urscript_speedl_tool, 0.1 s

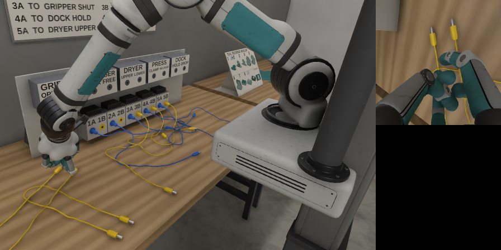R -357 493 683, -29 85 44, 14 50 -86, 32, tips 0 29 99, 15 -5 147, 16 22 108, -9 13 146, 14 5 118. Base. Camera 593, 4 45 89, 100 -9 0

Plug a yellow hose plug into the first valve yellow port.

speedl(in_tool([0.020, -0.012, 0.032, 0.19, 0.52, 1.31]), a=5)
rq_move(205)
set_thumb([0.000, 0.000, 0.000])
set_index([0.000, 0.000, 0.000])
set_middle([0.000, 0.000, 0.000])
set_ring([0.000, 0.000, 0.000])
set_little([0.000, 0.000, 0.000])
set_base([0.000, 0.000, 0.00])
